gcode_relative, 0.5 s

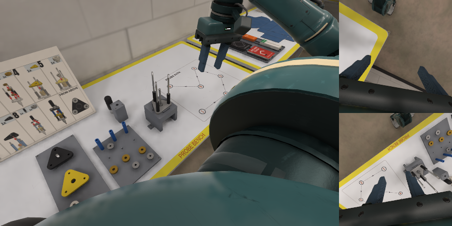R 290 -423 1101, 2 8 -100, 36 93 9, 46. L 278 360 967, 0 -1 -100, -29 96 0, 110. Base. Head -45 49. Camera 85 -55 1352, 47 -47 -75, -70 -71 0

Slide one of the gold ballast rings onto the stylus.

T1 G91 G1 X9.9 Y22.5 Z-16.9 A6.0 B-0.3 C-0.6 S46.0
